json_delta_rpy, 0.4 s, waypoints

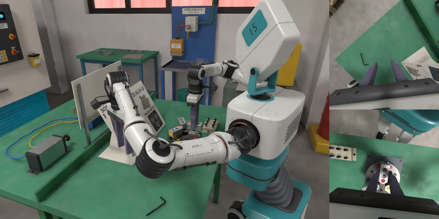R 346 42 139, 0 0 -100, -35 94 0, 31. L 379 440 198, 0 0 -100, 99 -16 0, 50. Base. Camera -234 885 697, 61 -67 -42, -74 -67 -2

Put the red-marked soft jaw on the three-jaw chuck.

{"right": {"position": {"x": -0.6, "y": 0.3, "z": -20.5}, "rotation": {"roll": 0.0, "pitch": 0.1, "yaw": 0.0}, "grip": 0.00}, "left": {"position": {"x": 0.1, "y": -0.1, "z": 0.0}}, "base": {"forward": -0.1, "left": 0.0, "turn_left": 0.0}}
